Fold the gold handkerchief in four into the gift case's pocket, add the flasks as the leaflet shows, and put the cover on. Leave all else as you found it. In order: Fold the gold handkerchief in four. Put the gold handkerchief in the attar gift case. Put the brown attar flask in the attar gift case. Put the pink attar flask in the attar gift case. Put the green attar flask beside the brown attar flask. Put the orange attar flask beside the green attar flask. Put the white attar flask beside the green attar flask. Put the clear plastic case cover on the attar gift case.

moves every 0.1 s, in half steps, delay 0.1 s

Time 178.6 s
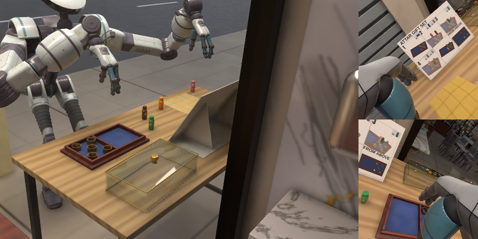C526 R433648632500600500557500418119t521487652i530630654m506630655e331649603 L536636745500600500443500582119t521513652i530370654m506370654e494661841

hold
R507500506t500503501i500497501m500496500e502488499 L500504500t500497501i500503501m500504500
R516500517500498500500t500507501i500493501m500493500e505468498 L499508498500498500500t500493501i500507501m500507500
R530500528t500510501i500490501m500490500e512448497 L501514497t500490501i500510501m500510500
R541502539500496500500t500511500i500490500m500489500e522434499 L500522496500496500500t500489500i500510500m500511500
R552502549500494500500t500510500i500490500m500489500e531420501 L500526496500496500500t500490500i500510500m500511500
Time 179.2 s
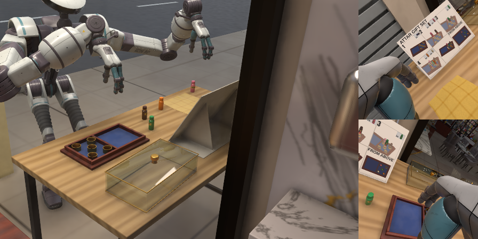C526 R439648638500600500558500418102t522497653i530619655m506620654e334639603 L536638744500600500442500581102t522503653i530381655m506380654e493663841

R561504558500494500500t500510500i500490500m500489500e538406507 L501530493500496500500t500490500i500510500m500511500
R568504564501494497500t500510500i500490500m500489500e544396515 L501530493500494500500t500490500i500510500m500511500
R569502566501494497500t500511500i500490500m500489500e552402523 L499530494500494500500t500489500i500510500m500511500
R566506569502494499500t500501500i500501500m500499500e564442526 L498534495500494500500t500499500i500499500m500501500
R565508567502494499500t500509500i500495500m500497500e572476529 L499534494500494500500t500491500i500505500m500503500
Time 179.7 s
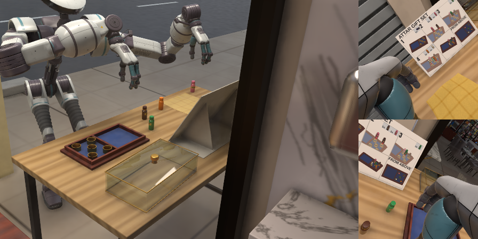C526 R455650654499600500562500422073t521511653i530605655m506604655e348617608 L536646742500600500438500578073t522489653i530395655m506396654e492668841

R569510566501492497500t499500500i500499500m500498500e576494532 L501534493500494500500t499500500i500501500m500502500
R568512564499492498500t500504500i500496500m500495500e568472535 L499534494500494500500t500496500i500504500m500505500
R565514563499494498500t500503500i500496500m500496500e565464539 L498534495t500497500i500504500m500504500
R564510566501494497500t501511499i500493499m500497499e564474540 L498530496497496499500t501489499i500507499
R564516566502494499500t502524497i500485498m500493499e569494542 L499532494497494499500t501476497i500515498m500507499
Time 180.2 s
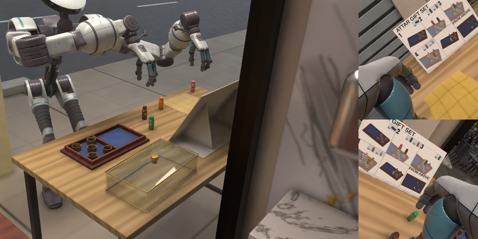C526 R473653671499600500567500426062t521518653i530599655m506600654e366610617 L536655741500600500434500576062t522483653i530401655m506400655e489674841

R565514563501494497500t500499500i500499500m500499500e570502545 L501534493500494500500t500501500i500501500m500501500
R567518562499494498500i500504501e569506546 L501534493500494500500i500496501
R565518563499494498500i500507501e565504548 L500532491500494500500i500493501
R563526564500494500500e560486552 L499534492500494500500
R562526562501494497500e552472553 L499530494500494500500
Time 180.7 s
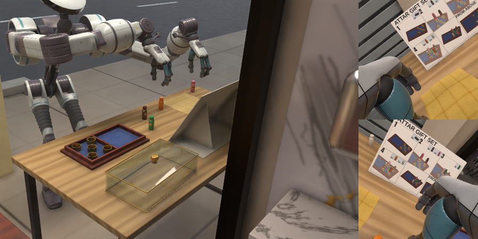C526 R490658687499600500571501429062t521517653i530599655m506599654e385610630 L536664739500600500430500572061t521483653i530401655m506401654e486679842

R558534562501494497500e551490552 L498534496500494500500e492512501
R555542559501494497500e552516549 L499534494500494500500e487520501
R556546556499494498500e552526549 L501532493499496498500e487520499
R557550554e551528552 L500530491499496498500
R551552552499496498500e546546545 L499530494500494500500
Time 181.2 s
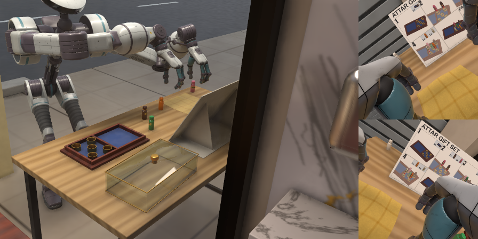C526 R505669703499600500574501433062t521517653i530599655m506599654e399612644 L536672737500600500427500568062t521483653i530401655m506401654e484683842

R547546547501496497500e540548541 L500526496
R499498494496504502500t500501500 L499498498504498498500
L497498497504498498500
L501502502
hold
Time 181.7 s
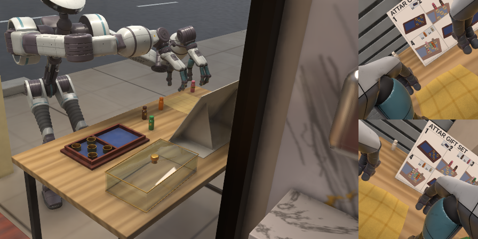C526 R507670705499600500574501433061t522518653i530599655m506599654e400613646 L536673737500600500427500568062t522483653i530401655m506401654e483684842

hold
R500506500502498499500 L500504500
R502512504503498497500 L503508503498498501500
R507518506503498497500 L507516506497498503500
R510524507505498496500 L509522509495498504500
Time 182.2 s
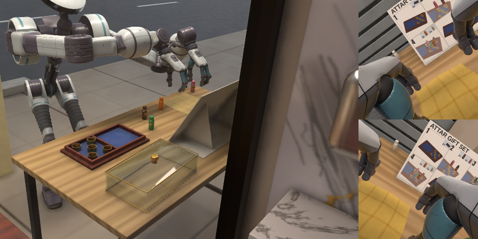C526 R508672705501600501575500434061t522518653i530599655m506599654e400615645 L536675737499600499426500567062t522483653i530401655m506401654e482685842

R511532510507498495500 L509528509493498505500
R511536510506498493500 L510532509493496505500
R509538509e502522499 L508536508
R507540506503500497500e502520499 L505536507498498501500
R504540505e502522499 L502536504
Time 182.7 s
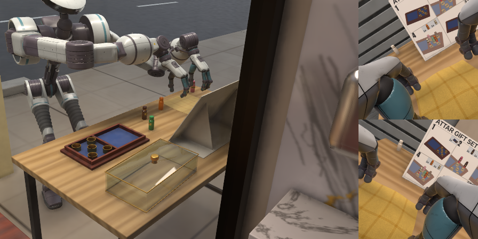C526 R511682708505600505576500435061t522518653i530599655m506599654e401622645 L538683739495600495424500566062t522483653i530401655m506401654e477693843

R503540501 L503534501498500501500
R502538499e499542498 L502536499
R501538497e498560496 L502536499
R500538500 L501532497
R500534500 L499528498
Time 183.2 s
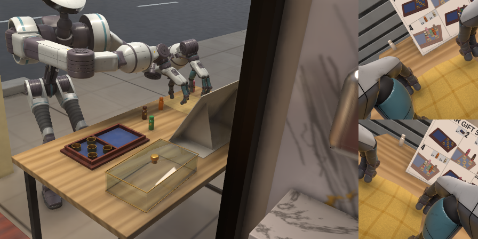C526 R511692708505600506576500434061t522518653i530599655m506599654e401633645 L539693739495600494424500566062t522483653i530401655m506401654e472698843

R500522500 L499518498
R498516501 L498514501
R498508501 L498508501
hold
hold
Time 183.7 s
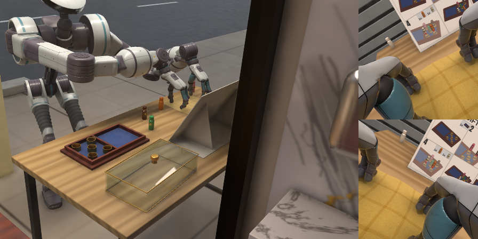C526 R511696708505600506576500435061t522518653i530599655m506599654e401635645 L539696739495600494424500566062t522483653i530401655m506401654e471699843

hold
R500502500 L500502500
R500506500 L499506498
R500508500 L499508498
R500506500 L500506500
R500506500 L500506500
R501506502 L500506500
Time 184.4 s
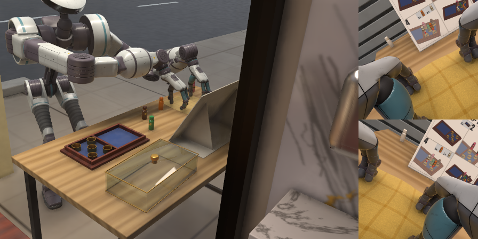C526 R511697708505600506576500435061t522518653i530599655m506599654e401636645 L538697739495600494424500566062t522483653i530401655m506401654e470700843

R501508502 L500506500
R500506500 L500506500
R500506500 L500506500
R500506500 L500508500
R500508500
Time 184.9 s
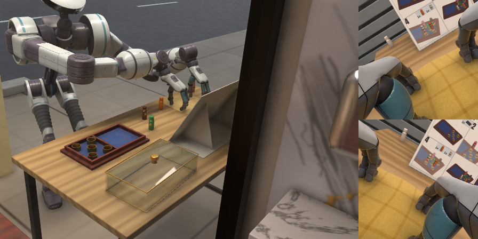C526 R511698708505600505576500435061t522518653i530599655m506599654e401637645 L538698739496600494424500566062t522483653i530401655m506401654e469701844

Rm500499501
L500506500
hold
R500508500503500501500
hold
Rt500502500i500498500m500498501 Lt500497500i500502500m500501501
Rt500505500i500495500m500495500 Lt500494500i500505500m500505501
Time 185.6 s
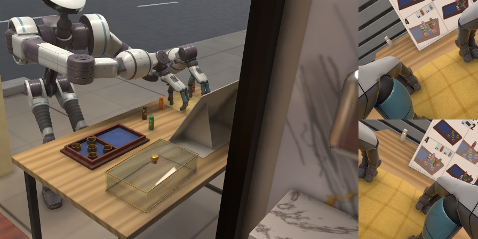C526 R511698708506600505576499435061t522518653i530599655m506598654e401637645 L538698739496600494424501565062t522483653i530401655m506401654e469701844

Rt500508500i500491500m500492500 Lt500491500i500509500m500508501
Rt500511500i500490500m500489500 Lt500489500i500510500m500511500
R500506500t500510500i500494500m500489501 L500508500t500490500i500506500m500512500
Rt500503500i500494500m500496501 Lt500497500i500506500m500505500
Rt500503500i500495500m500496500 Lt500498500i500505500m500505500
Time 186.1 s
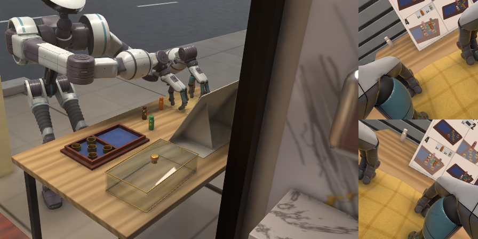C526 R511698708506600506576499435038t522529653i530588655m506586654e401637645 L538698739496600494425501566038t522471653i530412655m506412654e469701844

R501508502t500503499i500496499 Lt500501500i500501500m500500501
Rt501517496i500489497m500494498 Lt501488497i500508498m500505499
Rt502527492i500483495m500491498 Lt502476494i500515496m500508498
Rt502521494i500487496 Lt502474492i500517495m500510497
R500504500t501507498i500495499m500496500 Lt501485496i500510497m500506499
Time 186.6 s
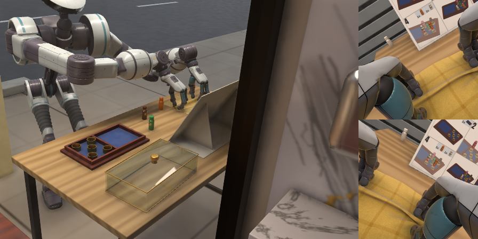C526 R511699708505600506576500435005t523549648i530571651m506578652e401638645 L538699739495600494425500566012t523455650i530426652m506419652e469701844

R500500500500500500500t499496502i500502501m500499501 L500500500500500500500t498517505i500487503m500495503
Ri500501501 Lt498523506i500484504m500491504
Rt499498502i500500501m500499501 Lm500490504
Rt500501500i500498500m500498500 Lt499508501i500496501m500492503
Rt500503500i500497500m500498500 Li500501500m500494502
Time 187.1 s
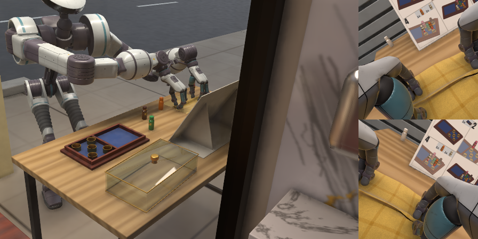C526 R511699708505600506576500435005t522548650i530571652m506575652e401638645 L538698739496600494424501566033t521469653i530414655m506417654e469701844

Rm500498500 Lm499494502
Rt500498501i500501501m500500501 Lt500499500
Rt500495502i500502501 Lt500498500
Rt499494502i500503501 Lm500495502
Rt499494502i500503501m500501501
Lm500496502
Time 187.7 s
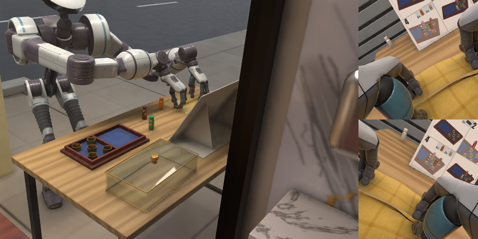C526 R511699708505600506576500435007t522545651i530572653m506573653e401637645 L538698739496600494424501566032t521468653i530416655m506415654e469701844

Rt500497501i500502501
Rt500497501
Li500501500
R502504499t501507498i500495498m500498500 Lt500497500i500504500m500503500
R502506499t502519494i500487496m500495499 Lt500495500i500505500m500505500
Rt503529488i499481493m500491497 Li500505500m500505500
Rt503524489i499484493m500492497 Lt500496500i500506500m500505500
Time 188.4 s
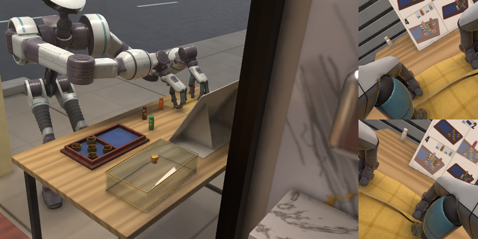C526 R511699708505600506576500435000t522551650i530568652m506569652e401638645 L538698739496600494425501566025t521465653i530420655m506419654e469701844

R501504502t503523490i499483493m500494498 Lt500496500i500505500m500504500
Lt500496500i500506500m500504500
R500504500t504523490i500482493m500495498 Lt500496500i500506500m500504501
R502506499t504524490i501481493m500494498 L502506499t500496500i500506500m500504501
Rt504524489i501480492 Lt500496500i500506500m500504501
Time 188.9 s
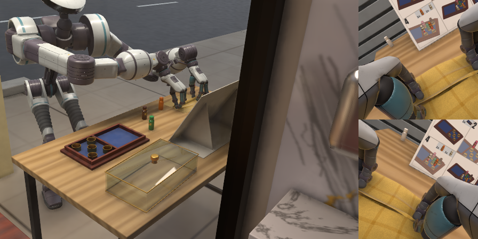C526 R511699708506600506576500435000t521552650i528569653m506566651e401638645 L538698739496600494425500566012t522459653i530429655m506426654e469701844

Rt504525489m501494498 Lt500496500i500506500m500505500
Rt504525489i497481492m501493498 Lt500495500i500506499m500505500
Lt500495500i500507499m500504500
Lt500495500m500504500
Rt506526488i501479491m501492497 Lt499494499m500504500
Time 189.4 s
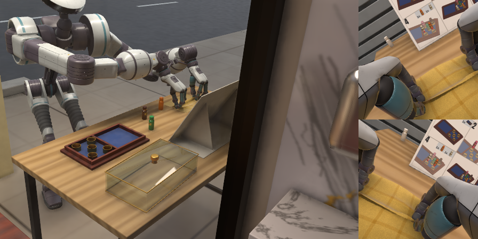C526 R511699708506600506576499435000t519553650i528567654m506565652e402638645 L538698739496600494425500566000t522454654i530435655m506433654e469701844

Lt499498499i500503499m500504500
Lm500504500
R500506500t503526488i492485493 Lt501489497i500509497m500501499
Rm500492497 Lt502476492i499517493m500504497
Rt504526488 Lt504464485i498524489m501507495
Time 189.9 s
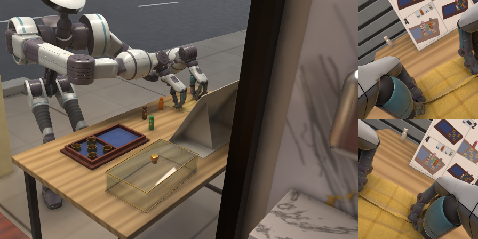C526 R511699708506600506576500435000t521554651i535563653m507564652e402638645 L538698739495600494425500566000t522455654i530437655m506438654e469701844

Ri496482491 Lt504462483i497526487m501508495
Rt505526487i497481491
hold
hold
Rm501491496 Lm500507497
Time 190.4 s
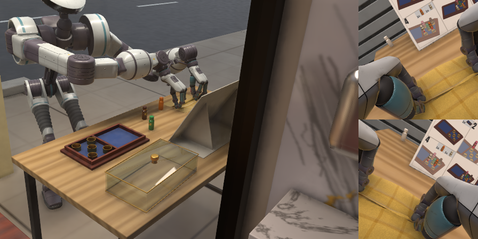C526 R511699708506600506576500435000t518553651i528566654m506565653e402638645 L538698739495600494425500566000t522453653i531436655m506439652e469701844

Rt507528487
hold
Li497527487
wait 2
R501504497 L503502501
R500500496e497518499 L503498501
R501492497e497516499 L503490501
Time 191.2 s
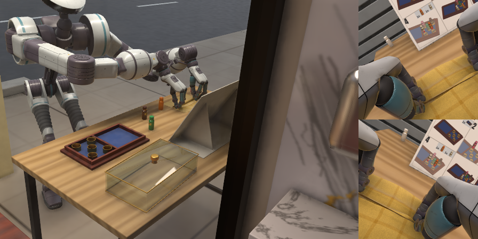C526 R511699708506600506576500435000t519553651i526566654m506565653e401639645 L538698739495600494425500566000t522452653i531436655m506440652e469701844

R499482498 L503480501
R500472500i503478490 L501472502
R500468500 L501468502
R501466497 L502466499
R501466497 L504466498
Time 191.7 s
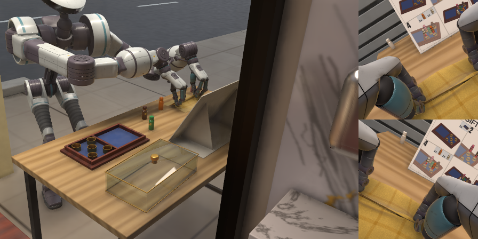C526 R512693708506600506576500435000t518552651i525567654m506565653e401637645 L538692739495600494424500566000t522452653i531436655m506440652e472697843

R502468495 L505466496
R506468493e503478501 L507468495
R509468490e503476501 L509470491
R510470487 L513472490
R512472484 L514472487
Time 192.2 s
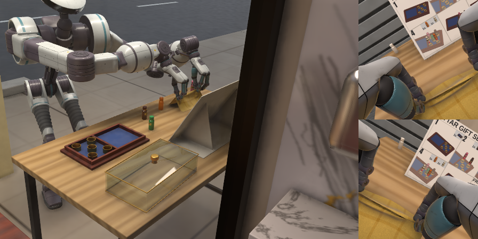C526 R513684707505600506576500435000t519552651i525567654m506565653e402633645 L540684737495600494424500566000t522452653i531436655m506440652e478692842

R514472483 L514474487
R514474483 L513476485
R516478482 L515478485
R516482482 L517480484
R518482481 L520480480
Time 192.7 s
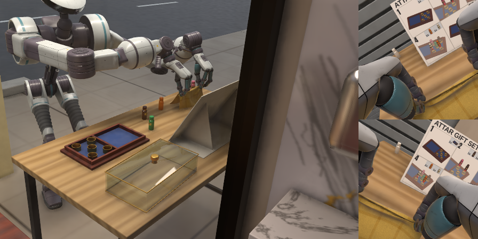C526 R517678702505600506576500435000t519552651i526567654m506565653e402630646 L543678733495600494424500566000t522452653i531436655m506440652e485684840

R518482481 L520484480
R519482478e502484504 L522486480
R521484478e502484504 L522488480
R522488480e505476507 L522486480
R520492480e505478507 L520492480
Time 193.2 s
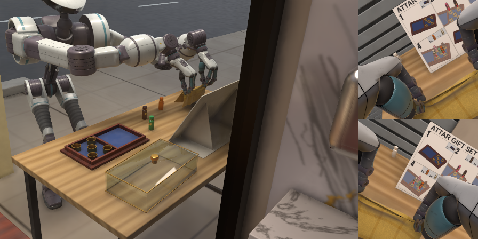C526 R522673697505600506576500435000t519552651i526567654m506565653e403626647 L549674728495600495425500566000t522452653i531436655m506440652e490676838

R520492480e502484504 L521494482
R514494483500500500500 L516498486
R510498489 L512500493
R507498495 L507500497
hold
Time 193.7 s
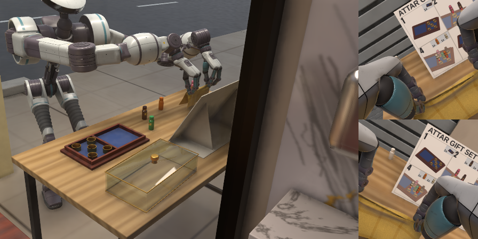C526 R526672693505600506576500435000t519552651i526567654m506565653e403624648 L553673724495600494424500566000t522452653i531436655m506440652e493672836

hold
hold
hold
hold
hold
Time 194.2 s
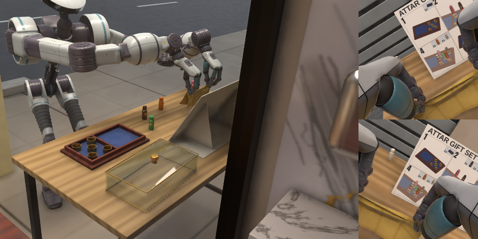C526 R526672693505600506576500435000t519552651i526567654m506565653e403624648 L553673724495600494424500566000t522452653i531436655m506440652e493672836

hold
hold
hold
hold
hold
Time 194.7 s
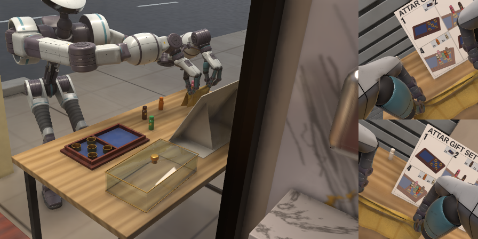C526 R526672693505600506576500435000t519552651i526567654m506565653e403624648 L553673724495600494424500566000t522452653i531436655m506440652e493672836

hold
hold
hold
hold
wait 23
R500500500499500498500 L500500500499500498500
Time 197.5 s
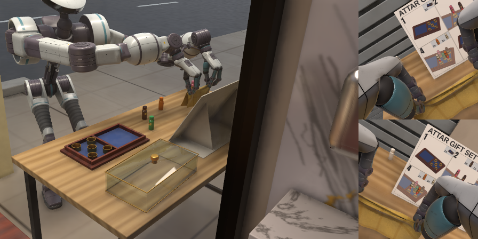C526 R526672693505600506576500435000t519552651i526567654m506565653e403624648 L553673724495600494424500566000t522452653i531436655m506440652e493672836

R498500501497500497500 L498500501497500497500
R496500502493500494500 L499500503493500494500
R496500502491500491500 L497500503492500492500
R496502502491500489500 L497500503491500491500
R496504502491500489500 L495502504491500489500
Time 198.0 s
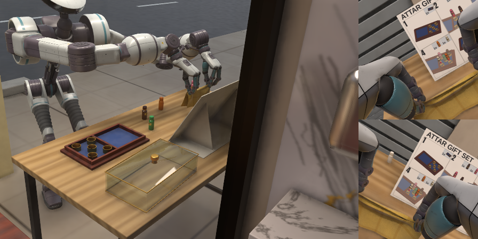C526 R526672694512599500575492435000t519552651i526567654m506565653e402624647 L553672724501599488425508565000t522452653i531436655m506440652e489679837

R495504502491500489500 L495504504490500487500
R493506503490500487500 L495504504490500487500
R493504505488500488500 L496506506490500487500
R493506505489500490500e497492497 L493506505490500487500
R493506505489500490500e499492498 L494508507490500487500
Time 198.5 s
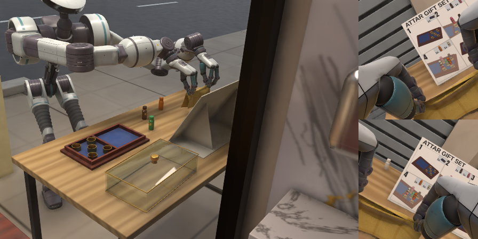C526 R525673694522597491574477436000t519552651i526567654m506565653e401623645 L552674725512597479426523564000t522452653i531436655m506440652e482691837

R493508505490500487500 L496508506490500487500
R493512505490500487500 L495510504491500489500
R493510505490500487500e499522498 L493510505490500487500
R492514506489500490500e499534498 L492514508490500487500
R492518506489500490500e499536498 L491516509490500487500
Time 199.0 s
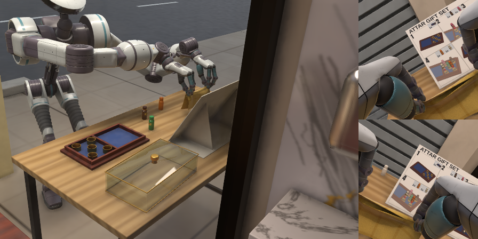C526 R524675695533593482570463439000t519552651i526567654m506565653e401627644 L551676726523593470430537561000t522452653i531436655m506440652e472702838

R492520506491500489500e499534498 L493518510491500489500
R492516508491500489500e499534498 L494516507491500491500
R493510505492500492500e500534500 L496512506493500494500
R495510502496502495500e500532500 L495508504496500495500
Re500518500
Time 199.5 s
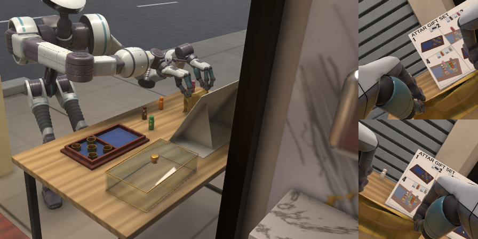C526 R523679697540588476567454442000t519552651i526567654m506565653e400636644 L549679728530588464433546558000t522452653i531435655m506440652e463711838

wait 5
R500500500
hold
hold
R499494498e497506499 L502494499
R501486497497500499500e497514499 L504486498499500498500
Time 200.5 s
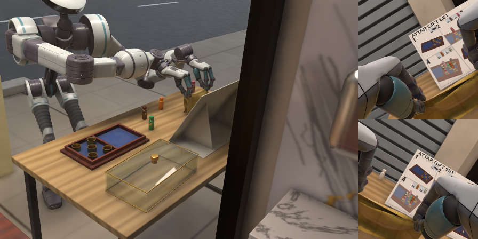C526 R522679697540588476567454442000t519552651i526567654m506565653e400637644 L549679728530588464433547558000t522452653i531435655m506440652e463711838

R505478496e497516499 L505478496
R508476494e500514500 L508476494499500498500
R510474489499500498500 L512474493497500499500
R510476489 L513476490497500499500
R513478485498500496500 L515478489
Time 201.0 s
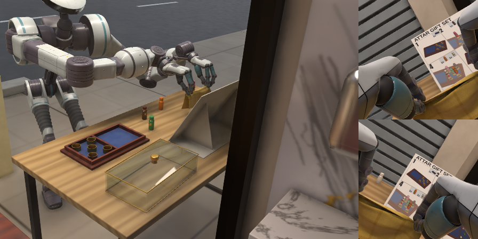C526 R524673695541587475566452442000t519552651i526567654m506565653e400639644 L551673726532587462434549557000t521452653i531436655m506440652e467709837

R515482485 L517480488499500498500
R516488486497500499500 L514486487
R513492490 L512490488499500498500
R508496492
hold
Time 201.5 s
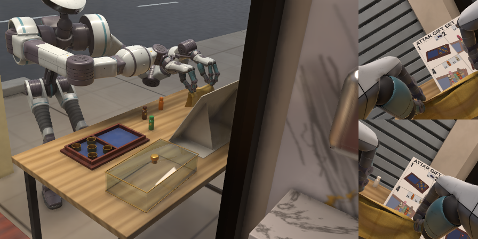C526 R528670692542587473566451443000t519552651i526567654m506565653e401638644 L555670723533587462434550557000t521452653i531436655m506440652e471706835

hold
hold
hold
R500500500
hold
